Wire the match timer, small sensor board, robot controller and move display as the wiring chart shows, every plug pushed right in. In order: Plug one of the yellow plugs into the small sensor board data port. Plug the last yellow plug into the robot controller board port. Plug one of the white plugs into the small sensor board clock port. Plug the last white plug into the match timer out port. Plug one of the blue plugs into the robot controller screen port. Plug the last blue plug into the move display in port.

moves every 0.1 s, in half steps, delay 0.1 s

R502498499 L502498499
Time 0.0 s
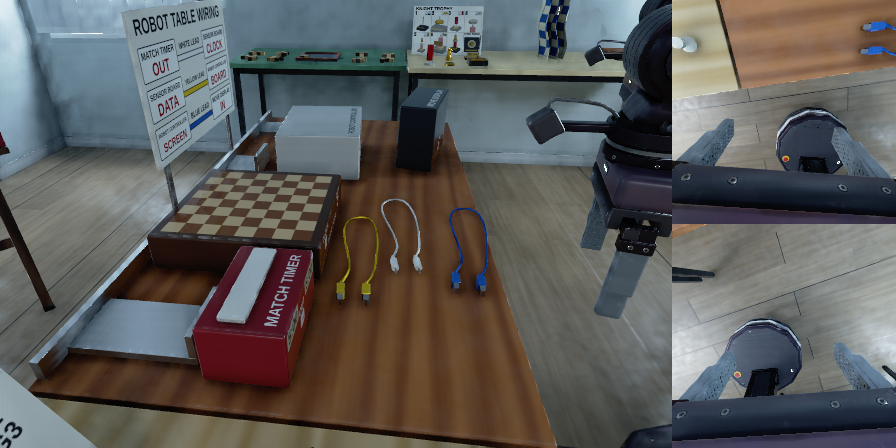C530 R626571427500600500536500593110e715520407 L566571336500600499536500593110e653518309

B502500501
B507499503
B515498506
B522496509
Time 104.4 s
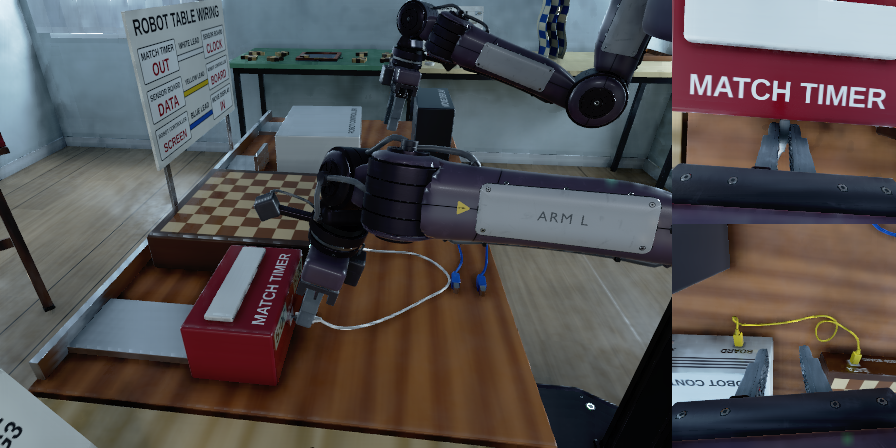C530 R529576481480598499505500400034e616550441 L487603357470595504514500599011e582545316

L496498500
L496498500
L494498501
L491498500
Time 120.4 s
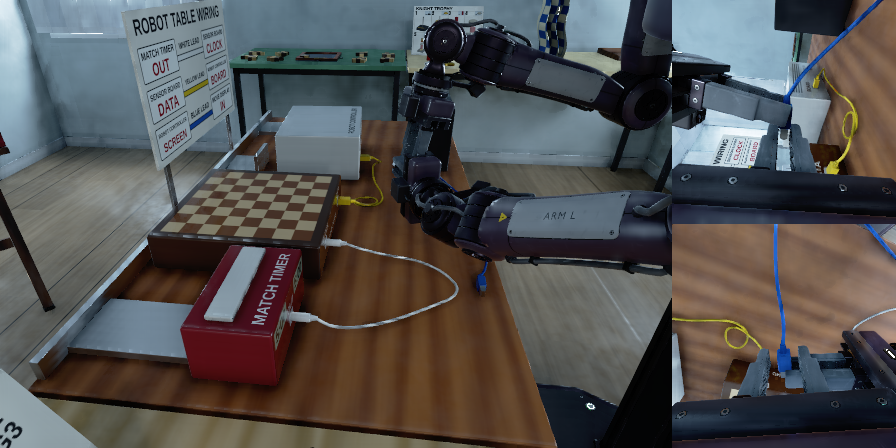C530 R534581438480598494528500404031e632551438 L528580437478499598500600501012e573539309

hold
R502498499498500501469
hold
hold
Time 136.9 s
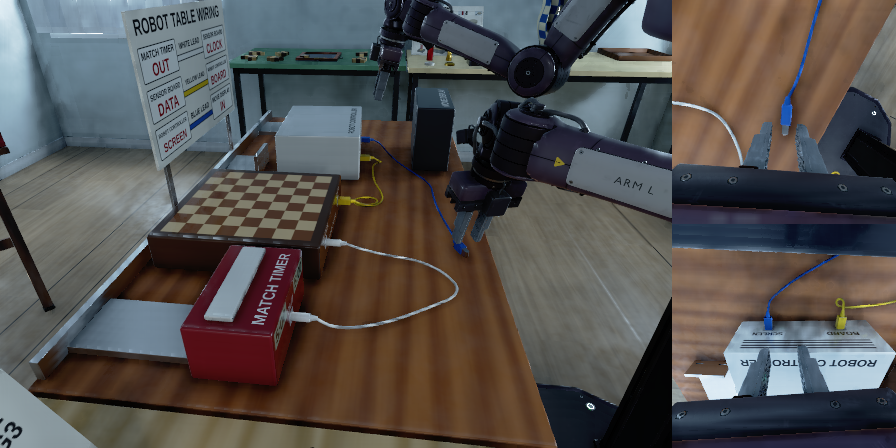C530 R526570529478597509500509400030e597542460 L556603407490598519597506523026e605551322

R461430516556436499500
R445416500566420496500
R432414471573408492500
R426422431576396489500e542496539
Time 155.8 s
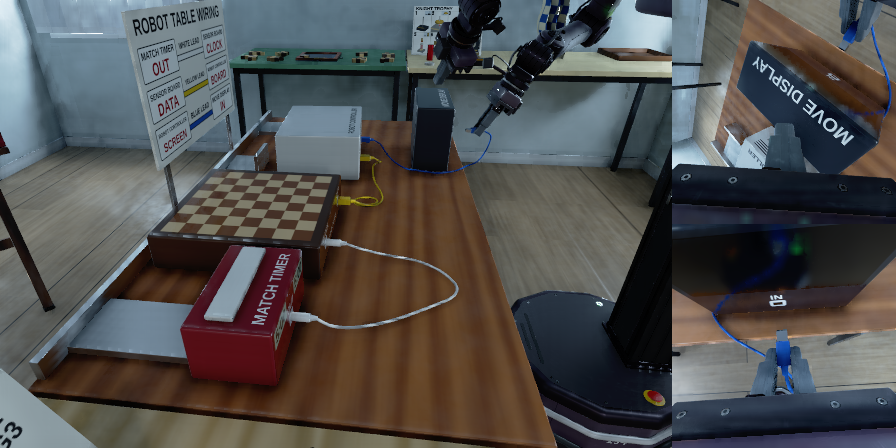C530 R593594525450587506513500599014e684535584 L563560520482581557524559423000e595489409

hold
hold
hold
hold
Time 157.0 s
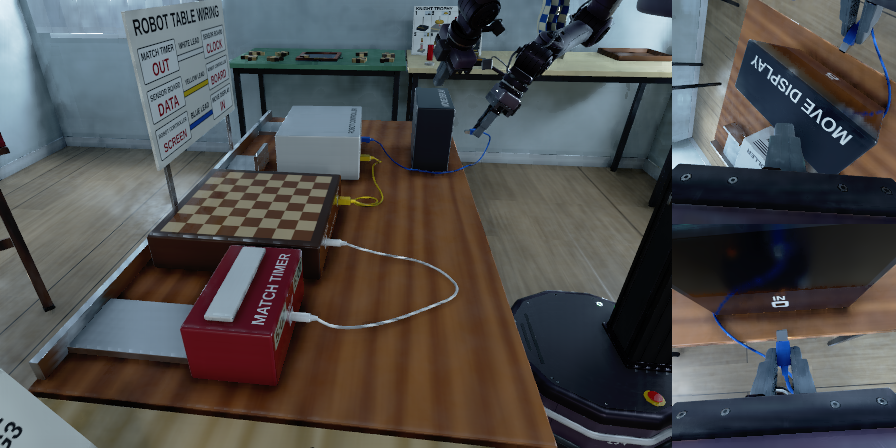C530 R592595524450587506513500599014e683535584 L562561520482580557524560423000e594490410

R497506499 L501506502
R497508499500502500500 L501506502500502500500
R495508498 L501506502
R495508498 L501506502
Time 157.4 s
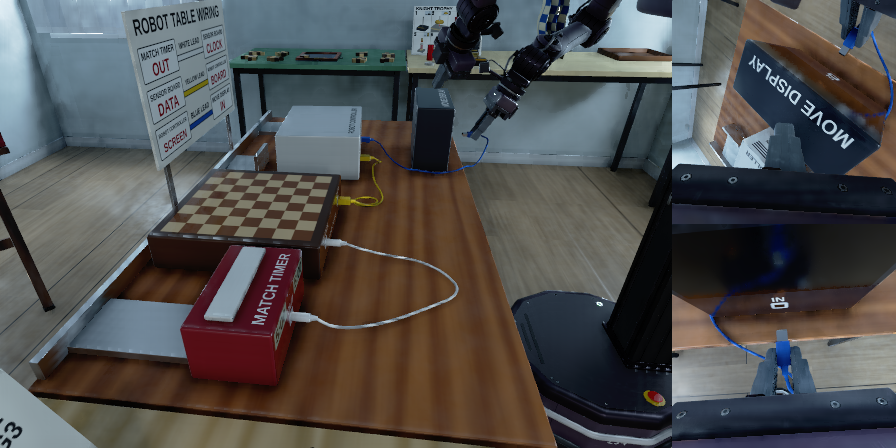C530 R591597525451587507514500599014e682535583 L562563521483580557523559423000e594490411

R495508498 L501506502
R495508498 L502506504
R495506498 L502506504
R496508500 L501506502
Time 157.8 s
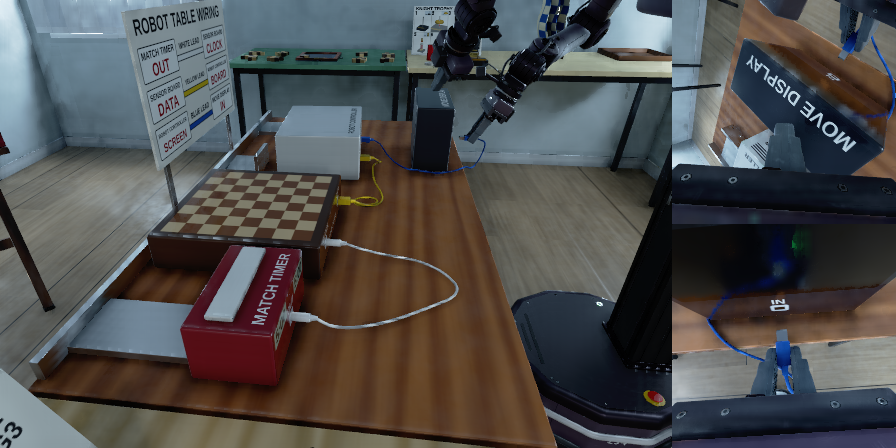C530 R589599524451587507514500599014e681536582 L562564522483580557523559423000e594491412

R496508500 L501506502
R496506497501502502500 L502506504
R496506497 L501506502498502501500
R495508498 L501506502
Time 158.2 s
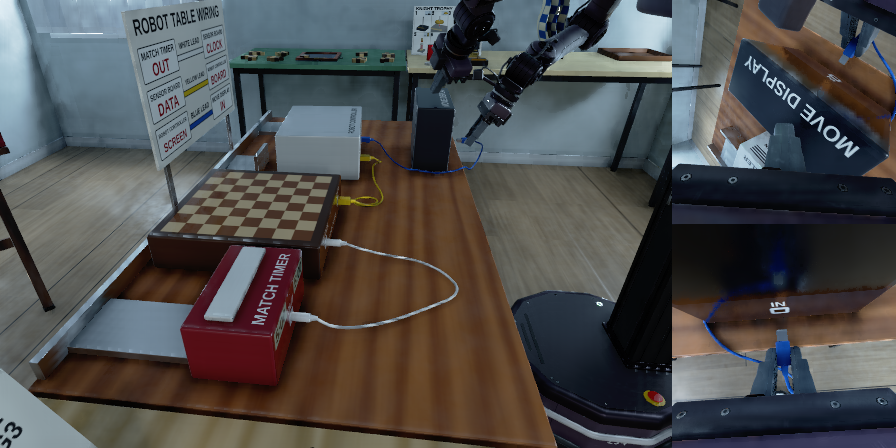C530 R588601524450586507514500599014e680536582 L562566523483580557523559423000e594492413

R495508498 L502506504
R495508498 L502506504
R497508499 L501504502
R500504500 L500504500
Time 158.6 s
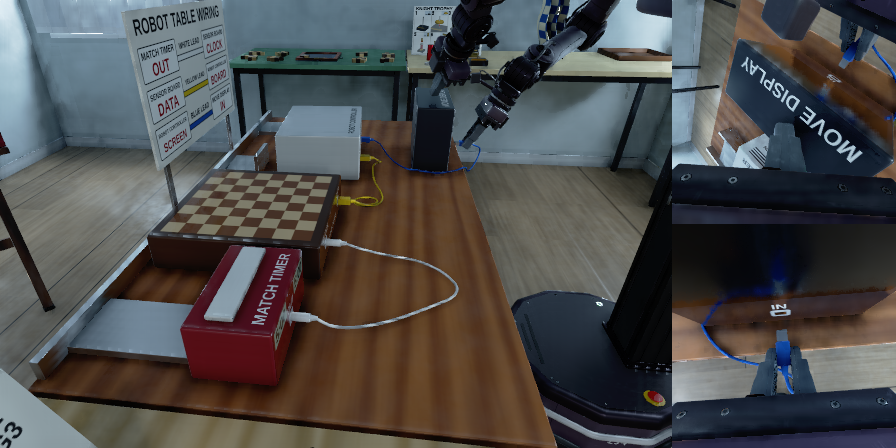C530 R586603524450586507515500599014e679537581 L562568524483581556522559422000e594493415

R500500500
hold
hold
hold
L503502496
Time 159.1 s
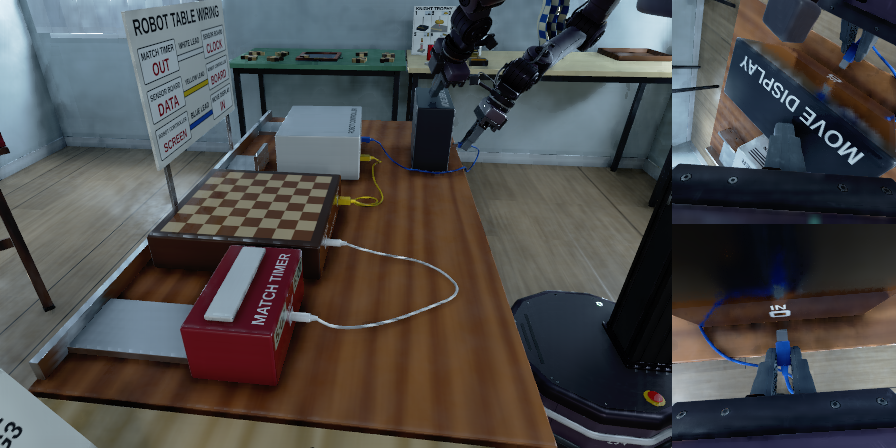C530 R585604525450586508515500599014e678537580 L561568524483581556522559422000e594493415

L503508496
L503512496
L503512496
L503516496
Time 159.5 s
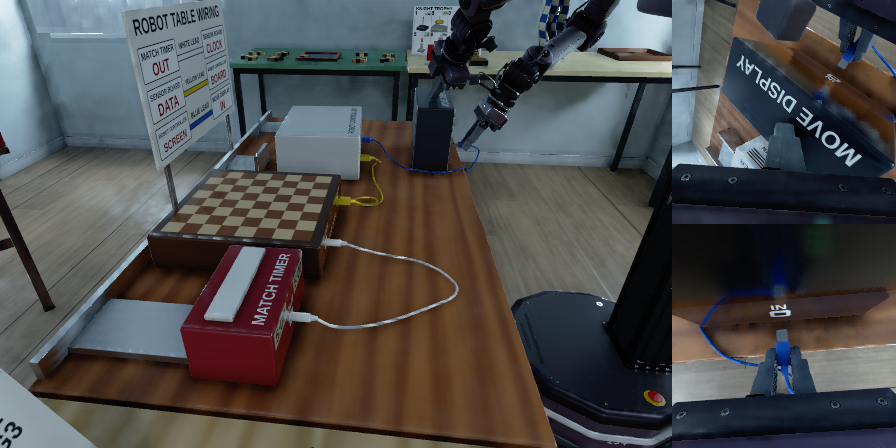C530 R586604525450586508515500599014e678537580 L561570523483580557522559423000e594494415

L503522496
L503528496
L503530494
L503532494
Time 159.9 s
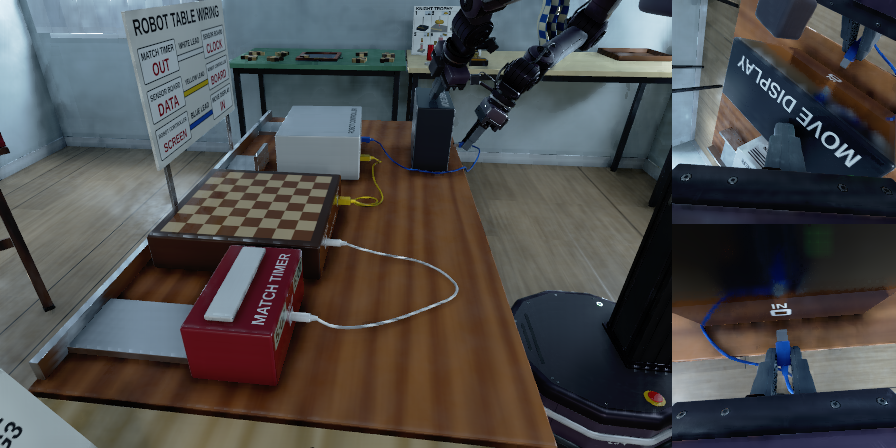C530 R586604524450586508515500599014e678537580 L561570523482579558522561424000e595494414

L503534494
hold
hold
hold
hold
hold
R500500500
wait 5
R498500501
R494500501
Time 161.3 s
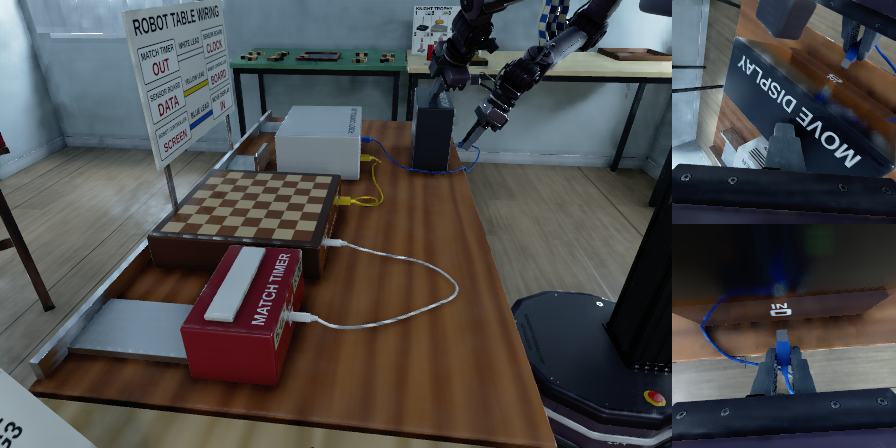C530 R586604524450586508515500599014e678537580 L561570523483579559522561424000e595495414

R490500503
R488500504
R489500501
R488500499
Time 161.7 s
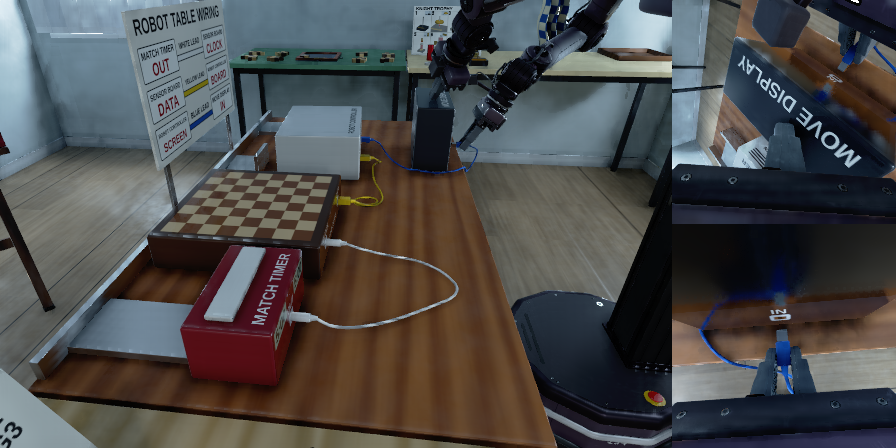C530 R584604525450586508515500599014e678538579 L561570523483579559522561424000e595495414

R488500499
hold
hold
hold
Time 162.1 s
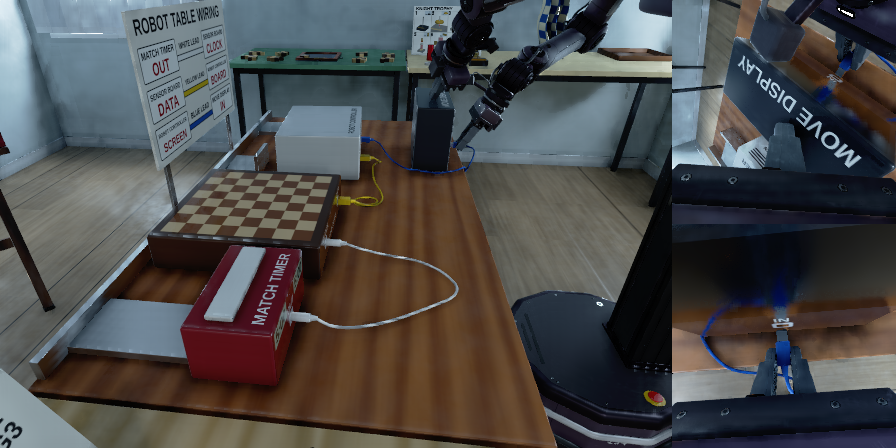C530 R582604525450586508515500599014e677538578 L561570523483579559522561424000e595495414

hold
R498502501
R497502504
R497502504
hold
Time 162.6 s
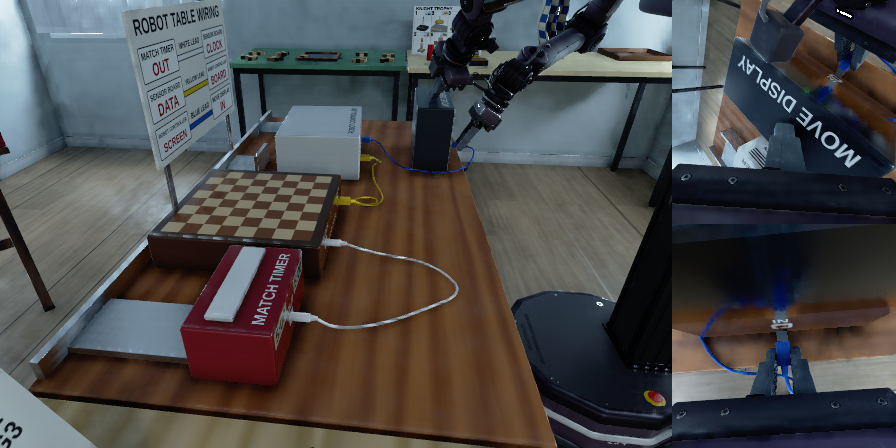C530 R582604525450586508515500599014e677539578 L561570523483579559522561424000e595495414

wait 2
R498500501
hold
R496502500
hold
R496500502
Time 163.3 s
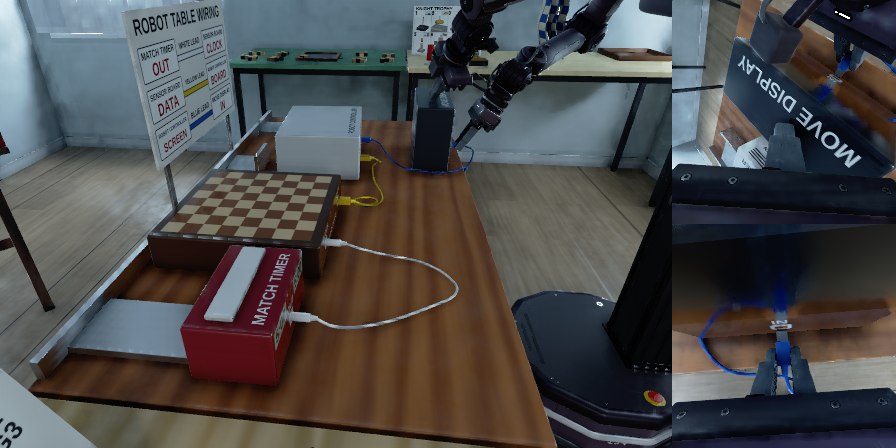C530 R581604525450586508515500599014e677539578 L561570523483579559522561424000e595495414

R495500503
R495500503
hold
R496500502
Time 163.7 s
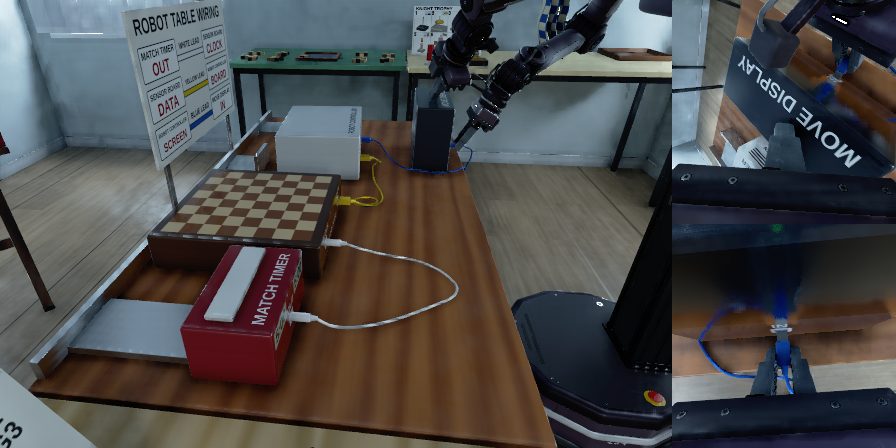C530 R581604525450586508514500599014e676539578 L561570523483579559522561424000e595495414

R495502503
R495502503
R495502503
R495502503
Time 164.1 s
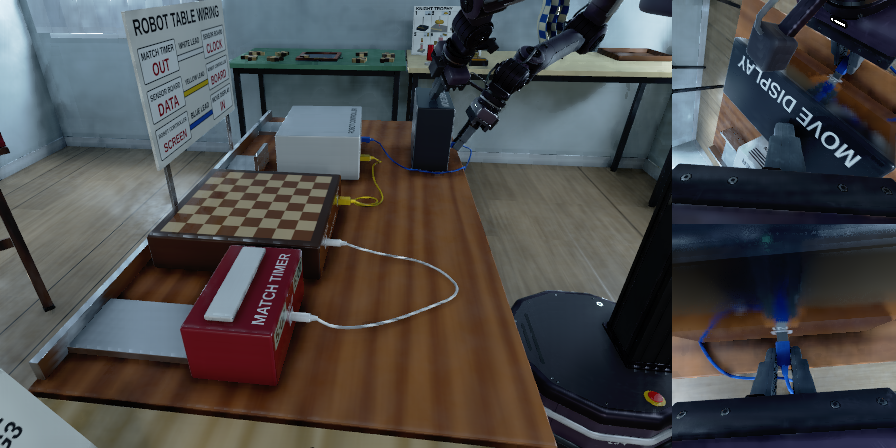C530 R580604525450586507514500599014e676539577 L561570523483579559522561424000e595495414

R493502504
R493502504
R500502500
R503502501
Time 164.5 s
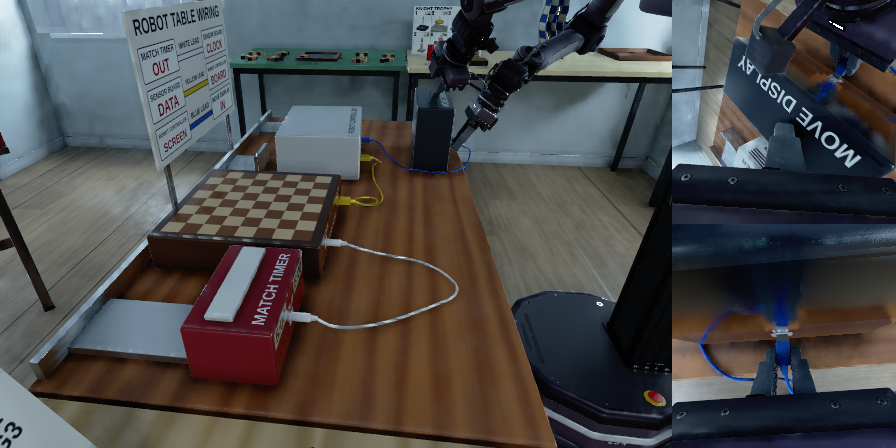C530 R579604525450586507514500599014e676539577 L561570523482579559522561424000e595495414

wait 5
R501502502
hold
R498502501
R496502502
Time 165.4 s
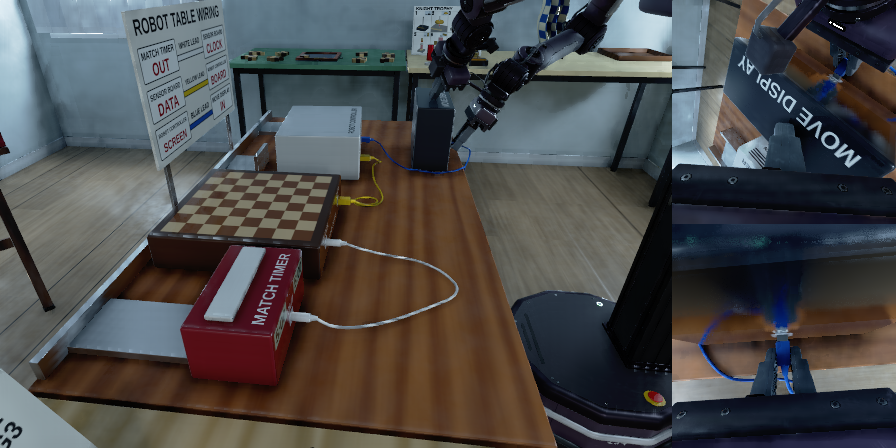C530 R579604525450586507514500599014e676539577 L561570523483579559522561424000e595495414

R495504503
R493504504
R493504504
R493504504
R491504505
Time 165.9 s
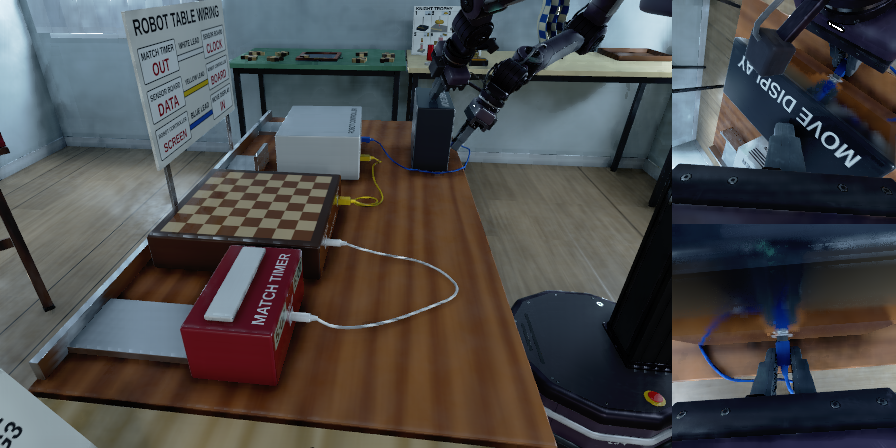C530 R579604525450586507514500599014e676539577 L561570523482579559521561424000e595495414

hold
R490504503
R488504504
R488504504
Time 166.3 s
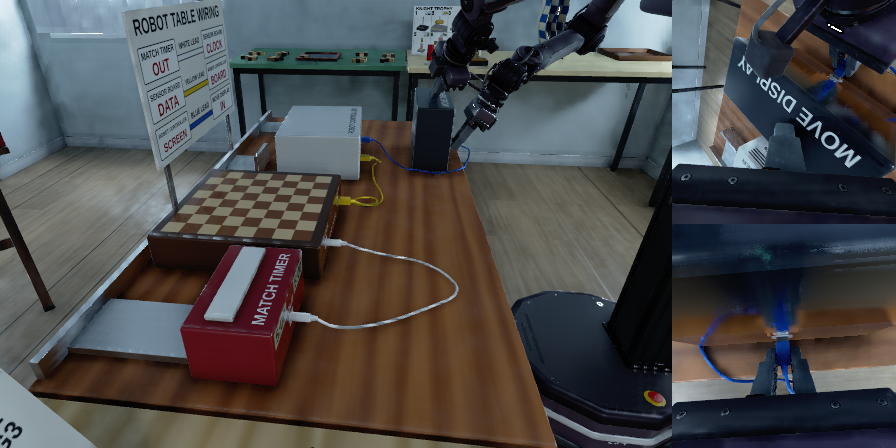C530 R579604526450586508514500599014e676539576 L561570523482579559521561424000e595495414

R487504505 L503536494
hold
R484504504500502500500
hold
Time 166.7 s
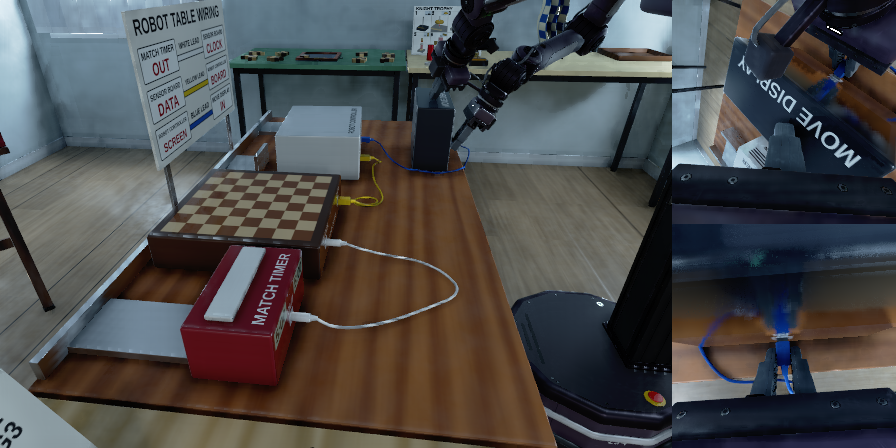C530 R578604526450586508514500599014e675540576 L561570523482579559521561424000e595495414

R486502503
R486502503
hold
R484502504
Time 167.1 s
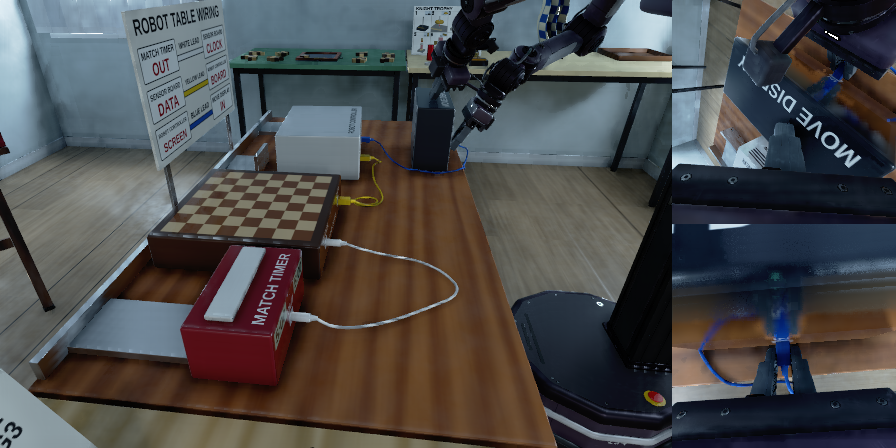C530 R578604526451587508515499599014e675540575 L561570523482579559521561424000e595495414

R482502505
hold
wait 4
R485502506
R488502504
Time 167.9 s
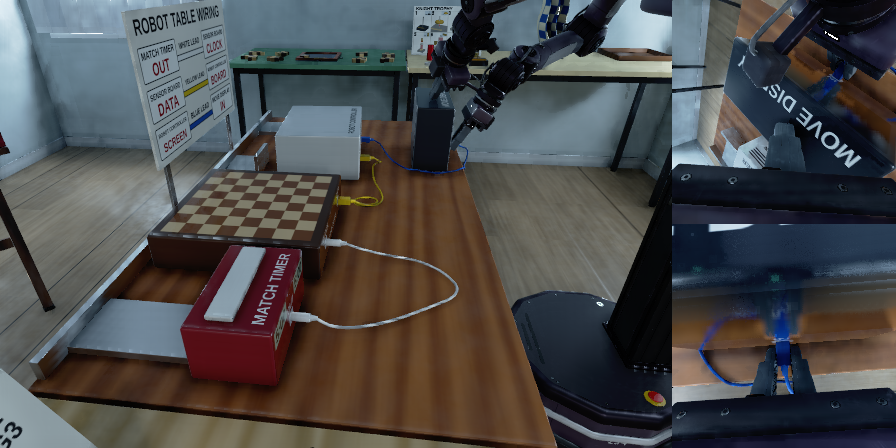C530 R578604526451587508515499599014e675540575 L561570523482579559521561424000e595495414

R491504505
R495504503
R499504503
R501504502
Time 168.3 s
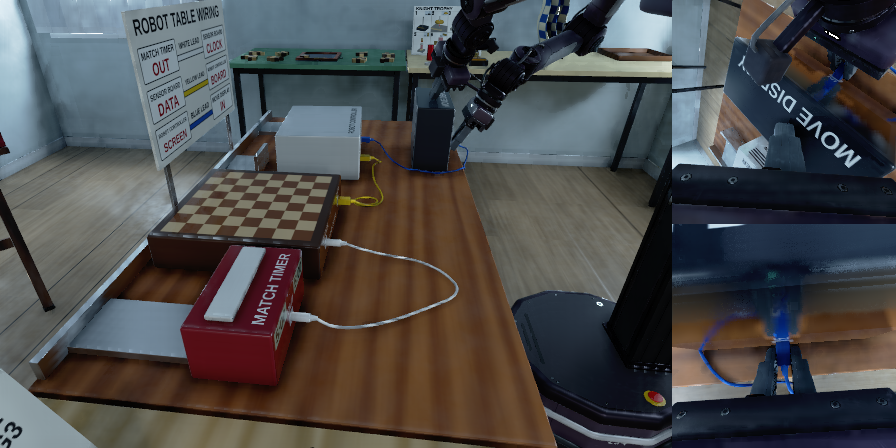C530 R578604526450586508515500599014e675540576 L561570523482579559522561424000e595495414

hold
hold
hold
hold
hold
hold
hold
R504504503
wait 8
R501500502500500500500
hold
hold
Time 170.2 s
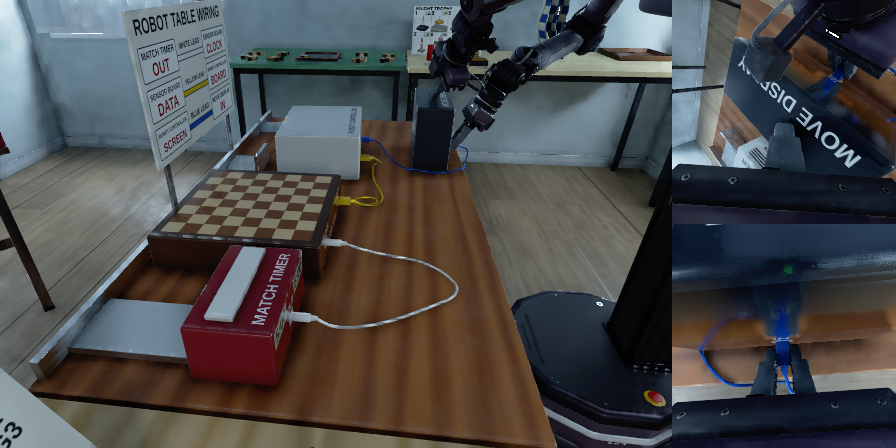C530 R578604526449586508515500599014e675539576 L561570523483579559522561424000e595495414

hold
hold
hold
hold
hold
R500500500500500500516
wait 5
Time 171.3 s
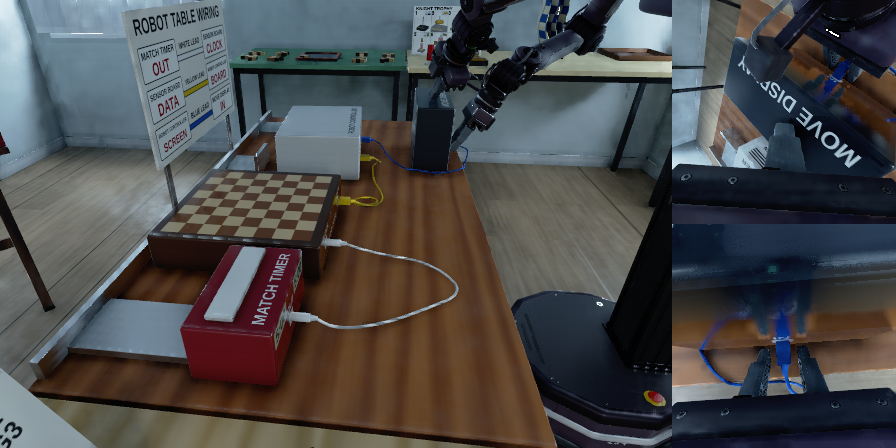C530 R578604526449586508515500599030e675539576 L561570523483579559522561424000e595495414

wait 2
R503496501 L504528495
R509490500499500498500 L503520494495500498514
R513482500 L505506493495500498507
R514476497 L504492491495500498509
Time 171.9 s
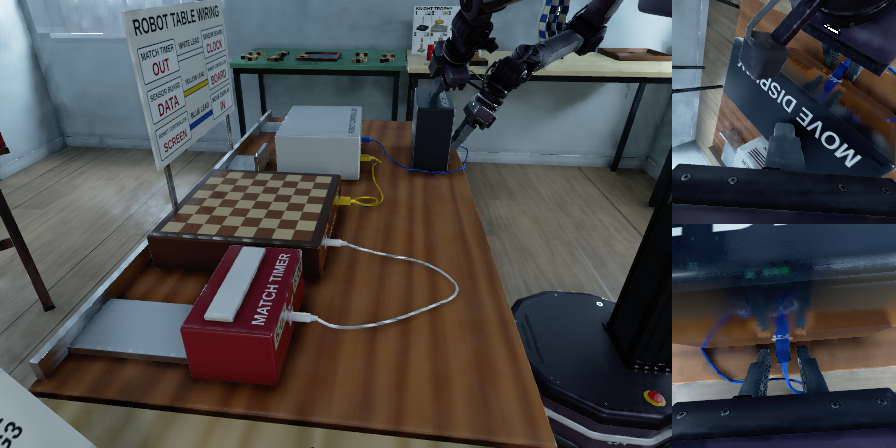C530 R579603526450586507515500599030e676540576 L561570523483579558522561424000e595495414

R516472496 L504480486
R520472496502500499505 L504476482497500499503
R523476497 L505472484
R524482498500500500510 L505478484500500500521
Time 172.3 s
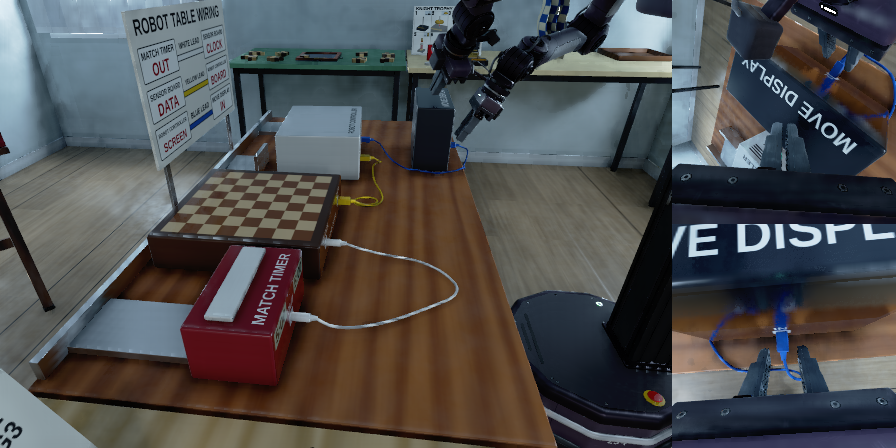C530 R582597525450587507515500599030e679539578 L561565521484581557522559422007e594492412

R524486503 L507480483
R524484507501502502508 L511482478500500500508
R527484508 L514482472
R528486510500500500504 L515482469500500500509
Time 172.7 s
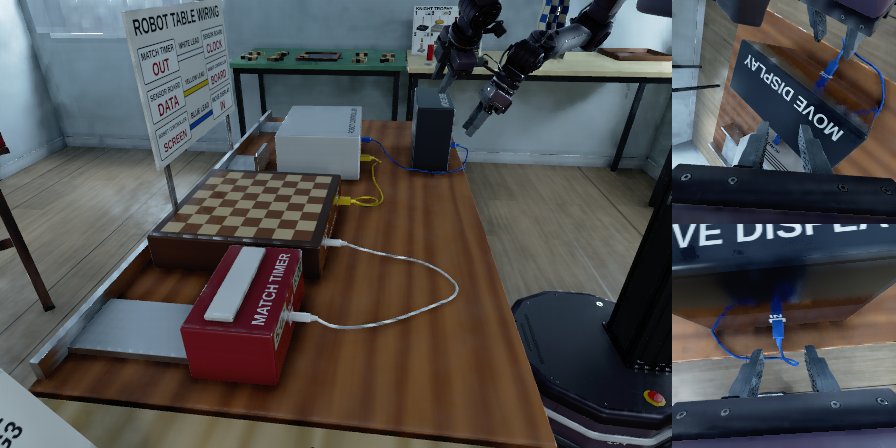C530 R588593526450586508515500599045e683537580 L563561517483581557522559422033e595490408

R530488513 L519484467
R534490516500500500505 L522486465500500500508
R535492518 L523488463
R535492518500500500504 L524492460500500500507
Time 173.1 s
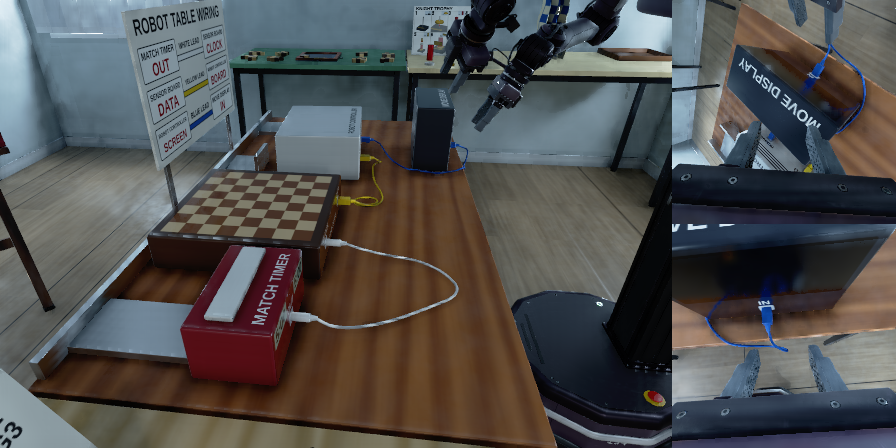C530 R594590530450586507515500599054e689534584 L567558509483581556522559422050e597489400

R534494516 L524494460
R531496515 L522494461500500500503
R525498514 L520496469e514492472
R519498510 L515500478
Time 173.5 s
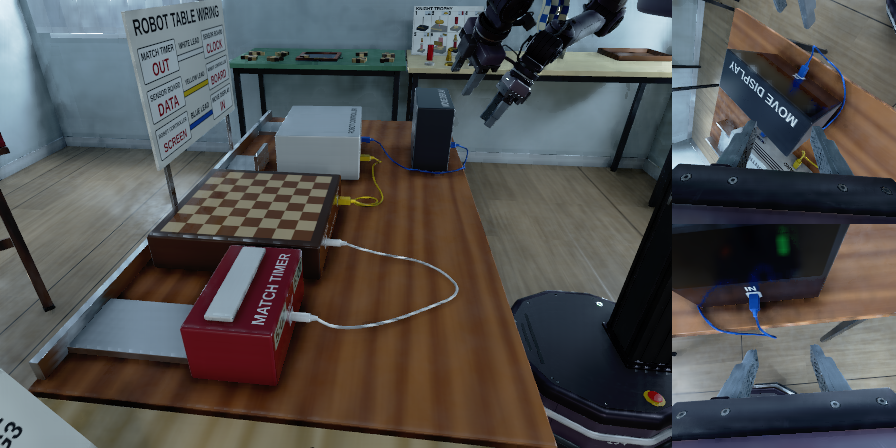C530 R601589533450586507515500599058e694529590 L572556501483581556523559422060e601488391

L508500489
R503500501502500499505
R502500499
hold
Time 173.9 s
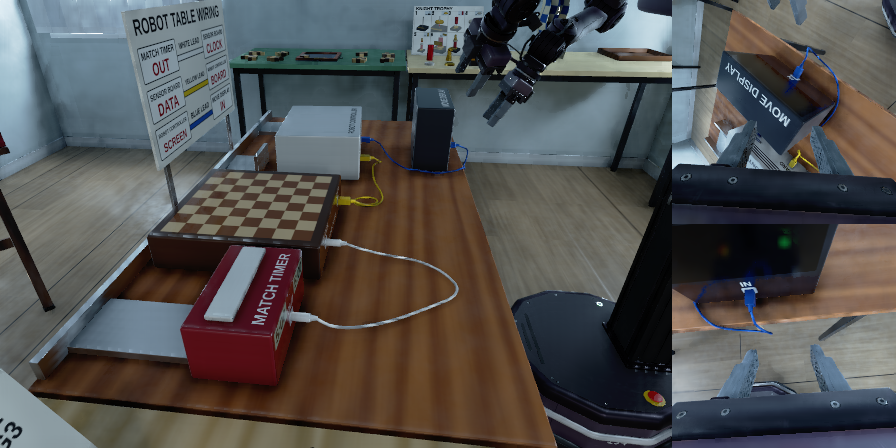C530 R603589534451587508515500599058e695526591 L573556499483581556522559422060e603487388

hold
R502500499500500500505
R502500499500500500497
hold
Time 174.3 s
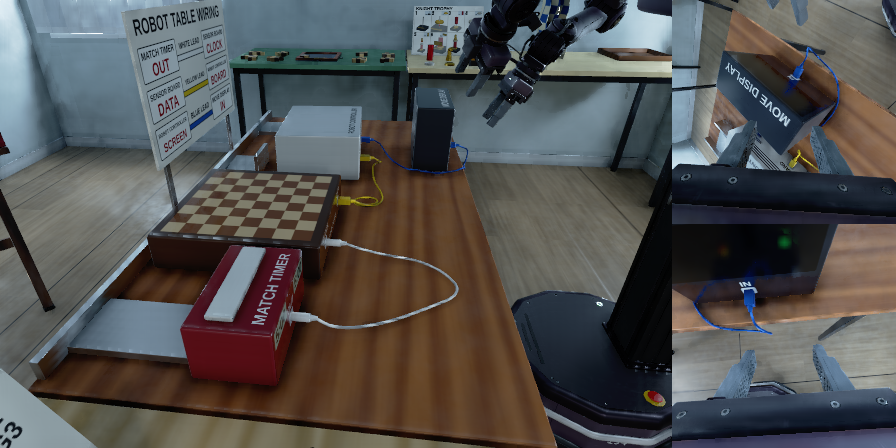C530 R603589535451587508515500599063e695526591 L573556499483581556522559422060e603487388

hold
hold
hold
R505500497
hold
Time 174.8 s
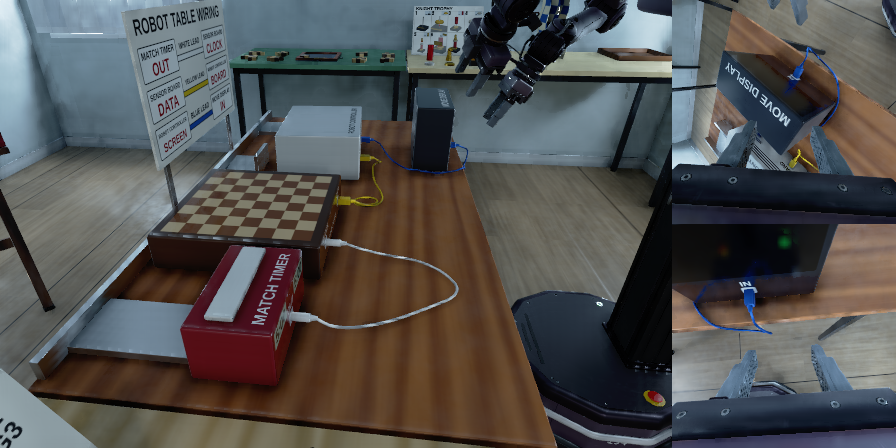C530 R603589534451587508515499599060e695526591 L573556499483581556522559422060e603487388

hold
R502498499
hold
hold
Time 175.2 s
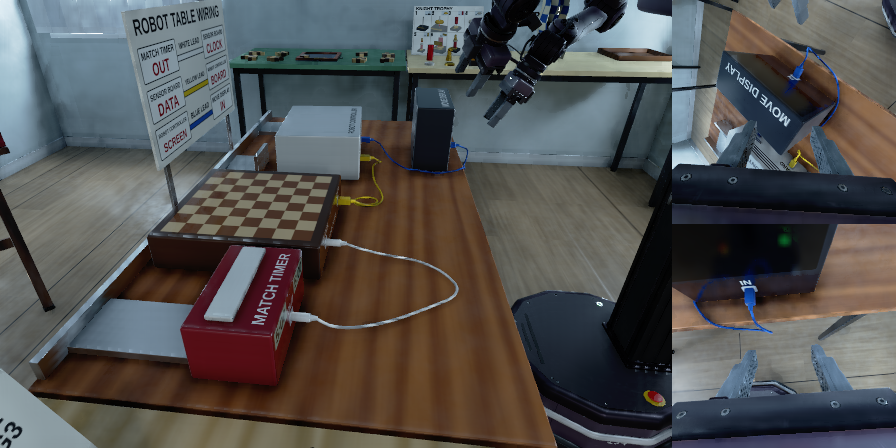C530 R603589534451587508515499599060e695526591 L573556499483581556522559422060e603487388

hold
hold
hold
hold
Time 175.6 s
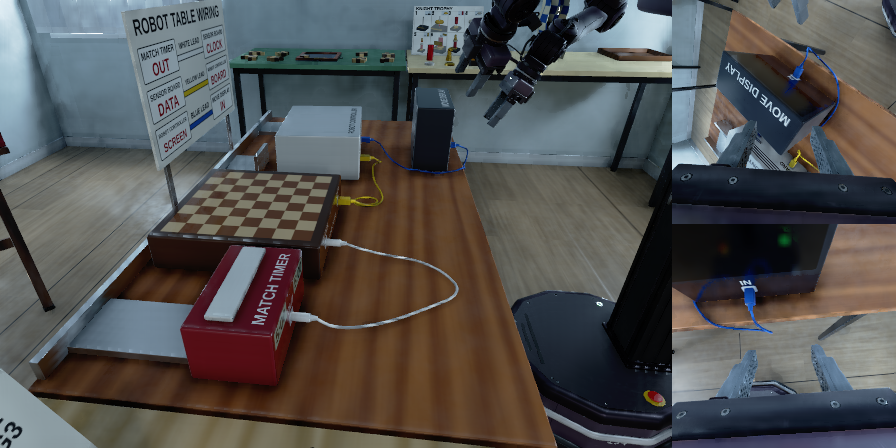C530 R603589534451587508515499599060e695526591 L573556499483581556522559422060e603487388

done
